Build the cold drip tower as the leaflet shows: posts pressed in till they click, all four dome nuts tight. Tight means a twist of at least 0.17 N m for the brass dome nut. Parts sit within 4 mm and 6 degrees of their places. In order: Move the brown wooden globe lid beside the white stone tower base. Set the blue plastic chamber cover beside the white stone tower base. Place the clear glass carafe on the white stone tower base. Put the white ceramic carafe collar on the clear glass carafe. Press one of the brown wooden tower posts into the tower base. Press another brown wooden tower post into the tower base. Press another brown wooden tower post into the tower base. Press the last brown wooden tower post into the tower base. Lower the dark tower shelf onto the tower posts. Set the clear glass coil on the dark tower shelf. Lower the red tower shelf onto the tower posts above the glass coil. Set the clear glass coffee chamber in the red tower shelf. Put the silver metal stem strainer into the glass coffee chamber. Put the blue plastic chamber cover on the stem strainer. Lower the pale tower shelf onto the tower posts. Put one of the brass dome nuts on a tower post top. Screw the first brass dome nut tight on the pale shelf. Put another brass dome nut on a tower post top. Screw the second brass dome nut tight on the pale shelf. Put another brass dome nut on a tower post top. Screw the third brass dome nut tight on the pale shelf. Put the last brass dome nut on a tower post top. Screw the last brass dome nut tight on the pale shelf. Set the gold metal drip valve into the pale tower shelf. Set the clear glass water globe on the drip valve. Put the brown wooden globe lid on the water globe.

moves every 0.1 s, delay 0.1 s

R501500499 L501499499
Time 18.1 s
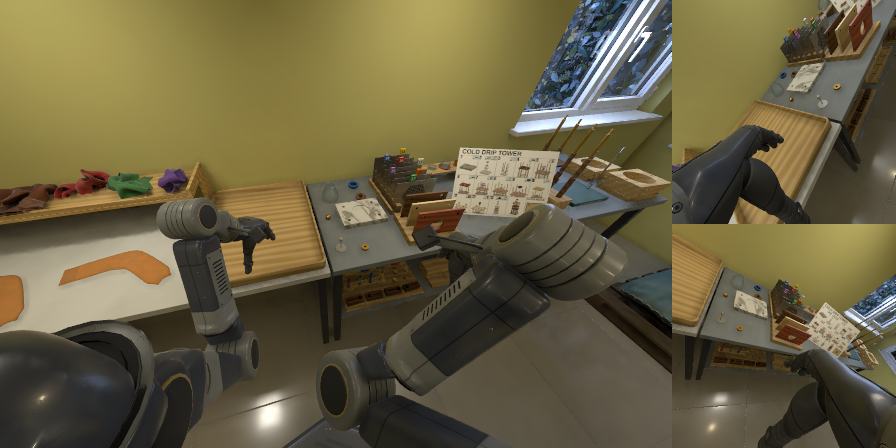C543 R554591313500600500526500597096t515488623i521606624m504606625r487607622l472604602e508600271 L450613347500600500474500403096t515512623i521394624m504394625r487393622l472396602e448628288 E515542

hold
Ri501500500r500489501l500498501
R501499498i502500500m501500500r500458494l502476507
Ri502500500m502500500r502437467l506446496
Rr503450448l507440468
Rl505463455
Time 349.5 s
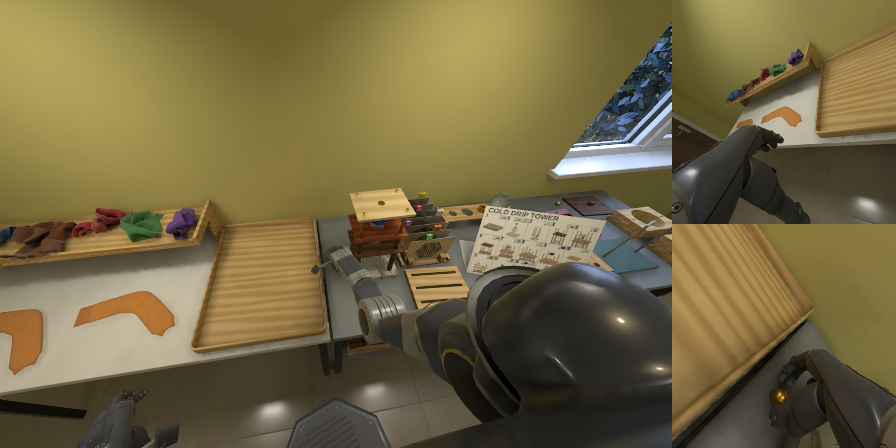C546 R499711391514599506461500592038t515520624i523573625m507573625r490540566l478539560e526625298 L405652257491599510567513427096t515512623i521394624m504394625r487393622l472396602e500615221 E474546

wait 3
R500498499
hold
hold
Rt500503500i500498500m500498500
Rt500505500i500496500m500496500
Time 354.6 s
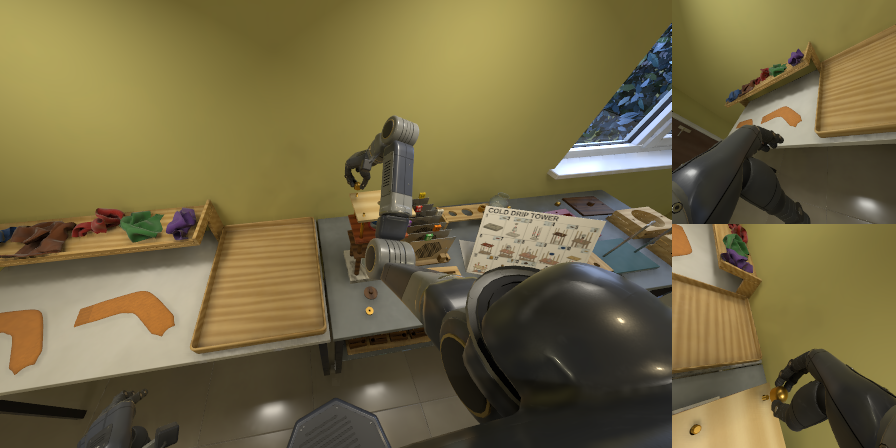C546 R518610403509599512421500562017t516531624i524563625m506564625r490543556l478542551e530604323 L405652257491599510567513427096t515512623i521394624m504394625r487393622l472396602e500615221 E474546

hold
hold
R500503498
R500508497501500500500
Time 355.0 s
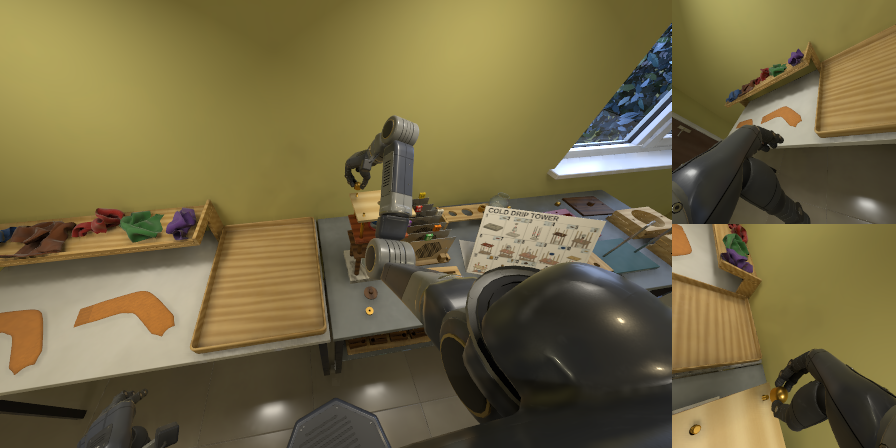C546 R518610403509599512421500562017t515531624i524562625m506564625r490543556l478542551e530605322 L405652257491599510567513427096t515512623i521394624m504394625r487393622l472396602e500615221 E474546

R499508497
R499506498
R500506498
R500507498
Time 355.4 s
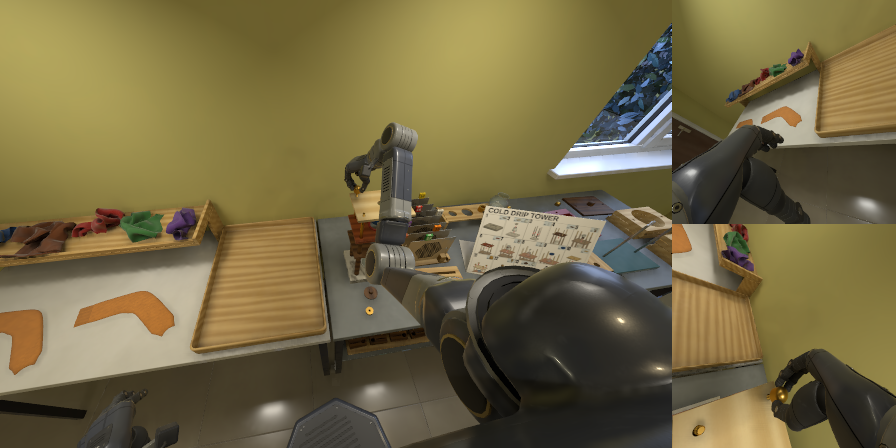C546 R518614402509599513421499562017t515531624i524562625m506564625r490543556l478542551e530607321 L405652257491599510567513427096t515512623i521394624m504394625r487393622l472396602e500615221 E474546

R500506499
R499504499
hold
R500500498
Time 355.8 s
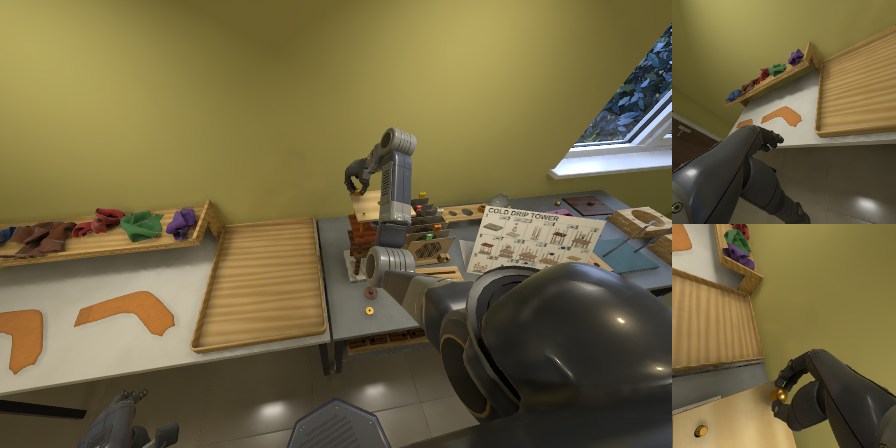C546 R518616403509599513421499562017t515531624i524562625m506564625r490543556l478542551e530608320 L405652257491599510567513427096t515512623i521394624m504394625r487393622l472396602e500615221 E474546

hold
R500499498
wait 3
R499499498
hold
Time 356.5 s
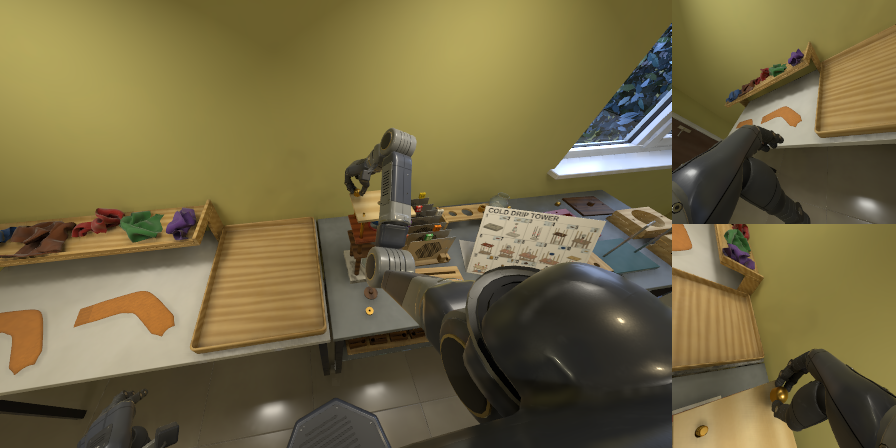C546 R518616402509599513421499562017t515531624i524562625m506564625r490543556l478542551e530608320 L405652257491599510567513427096t515512623i521394624m504394625r487393622l472396602e500615220 E474546

hold
R500501498
R500502498
Rt502514496
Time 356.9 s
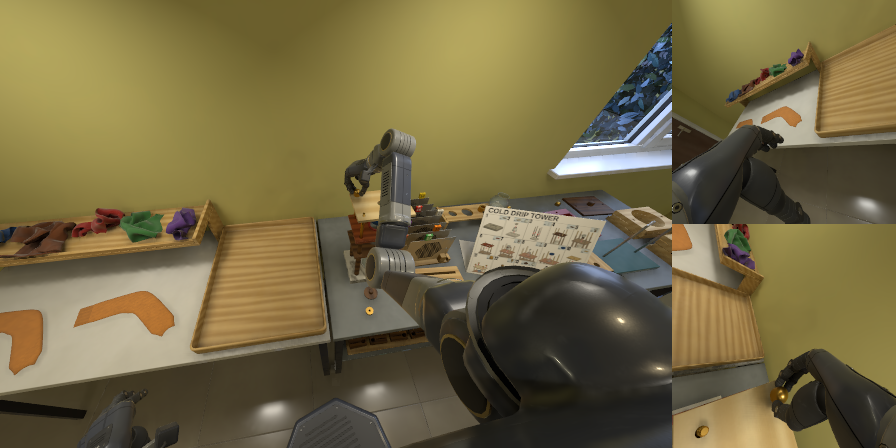C546 R518617402509599513421499562017t514531624i524562625m506564625r490543556l478542551e530608319 L405652257491599510567513427096t515512623i521394624m504394625r487393622l472396602e500615220 E474546

Rm499491496
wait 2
R498500498500520500500
R498500498500540500500
R497499499500546500500e479509486
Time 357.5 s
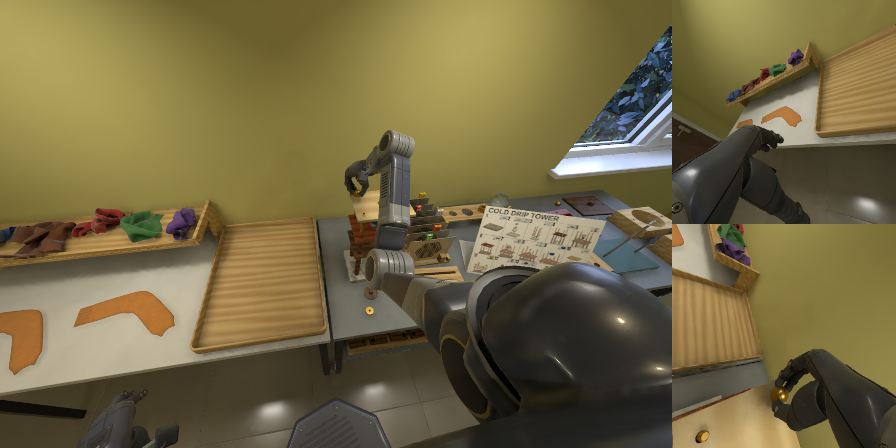C546 R518617402512599510436499577017t514531624i524562625m505564625r490543556l478542551e527611316 L405652256491599510567513427096t515512623i521394624m504394625r487393622l472396602e500615220 E474546

R497500500500547500500
R498500500500547500500
R498500500500546499500
R498500501500547499500
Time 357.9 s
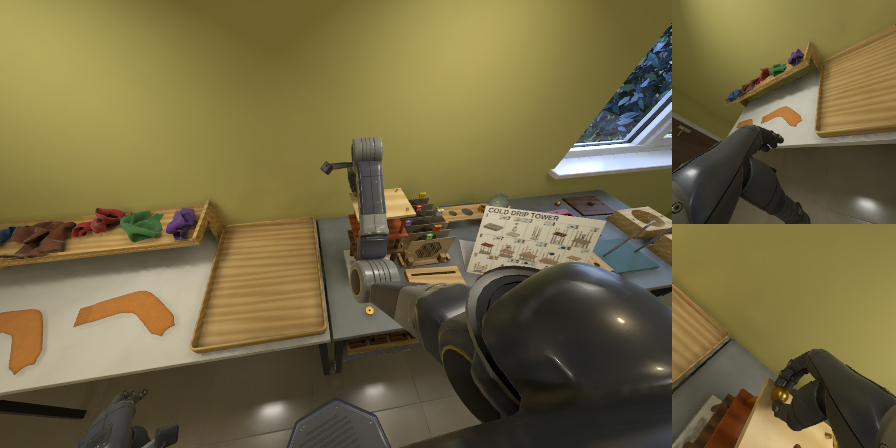C546 R518617403515599500501500600017t514532624i524562625m505564625r490543556l478542551e519610314 L405652257491599510567513427096t515512623i521394624m504394625r487393622l472396602e500615221 E474546

R499500501500547500500
R500500500500547500500
R500499500500546499500
R500499500500540499500
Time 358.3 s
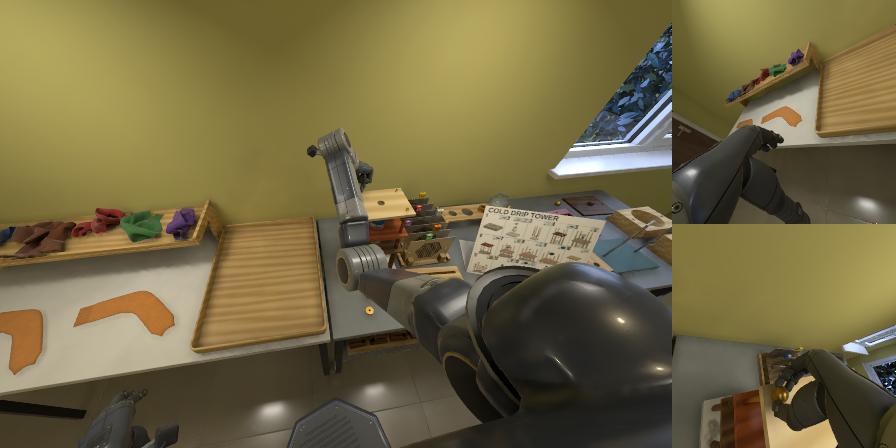C546 R517617404511599490566500575017t515532624i524562625m505564625r490543556l478542551e512598321 L405652257491599510567513427096t515512623i521394624m504394625r487393622l472396602e500615221 E474546

R500499500500534499500
R501499499500530500500
R500499499500518500500
hold
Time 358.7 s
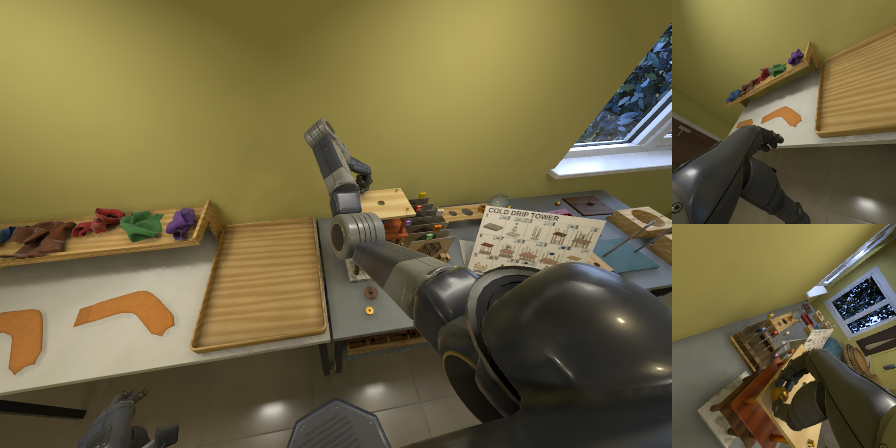C546 R518617404506599486594499535017t515532624i524562625m505564625r490543556l478542551e511582328 L405652257491599510567513427096t515512623i521394624m504394625r487393622l472396602e500615221 E474546

R500499498
hold
hold
R499500498500499500500t502510497i499494498m500493498
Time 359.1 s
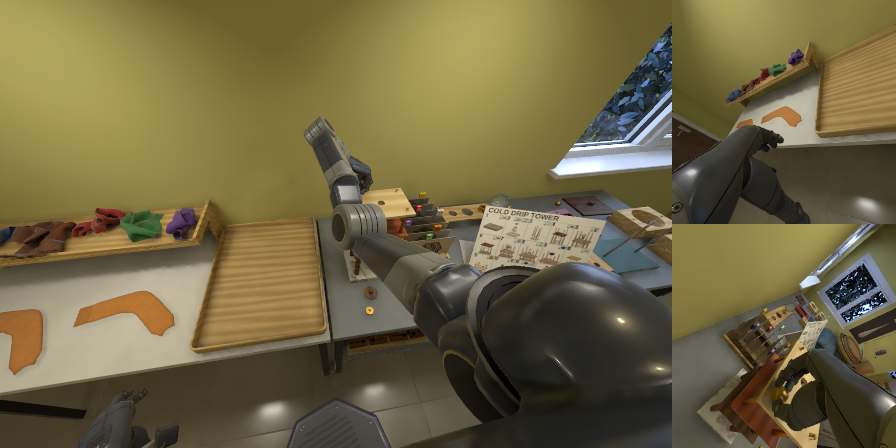C546 R518617404506599485594499533017t515532624i524562625m505564625r490543556l478542551e511582328 L405652257491599510567513427096t515512623i521394624m504394625r487393622l472396602e500615221 E474546

R499500498501495500500t501503499i500498499m500498499
R500500498501484501500t500499500i500501500m500501500
R499500498502474502500t500498500i500502500m500502500
R500500497503469501500t499497500i500503500m500503500e499539478
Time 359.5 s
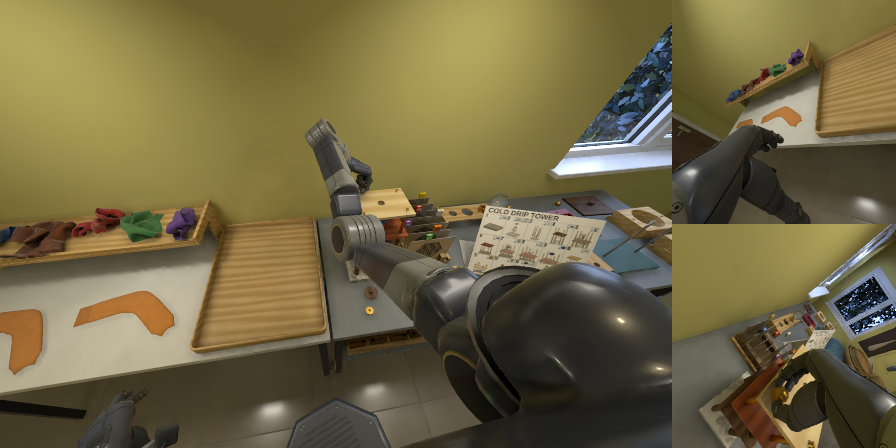C546 R518617404507599489584500554020t515530624i524564625m505566625r490543556l478542551e511592323 L405652257491599510567513427096t515512623i521394624m504394625r487393622l472396602e500615221 E474546

R501500497503462502500t499496500i500504500m500504500
R502499497503455504500t500495500i500505500m501504500r500498504l500498504
R503499497502450504500m501502500l500499503
R503500497502449505500r500498507l501498506
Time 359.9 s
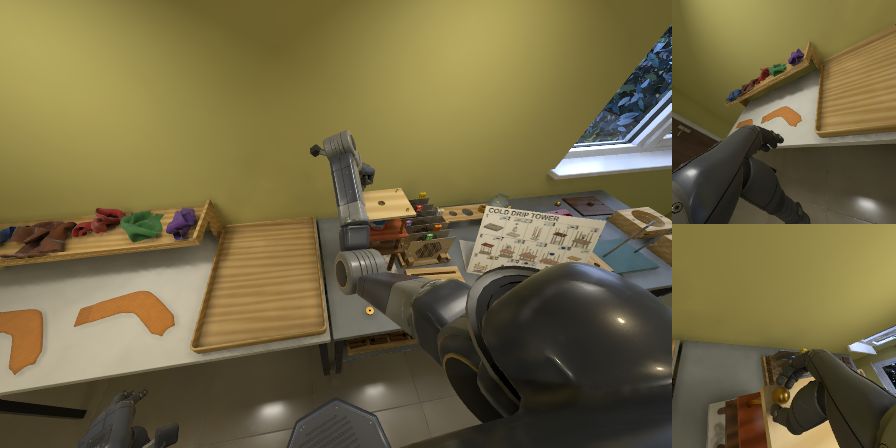C546 R518618404507600497533500594030t515525624i524569625m506570625r490541559l478540554e515608315 L405652257491599510567513427096t515512623i521394624m504394625r487393622l472396602e500615221 E474546

R503500498501449505500r500500504l501500503
R502499499500448505500r500500504l500500503
R501499499499448504500l500500502
R501499499499448502500r500500502
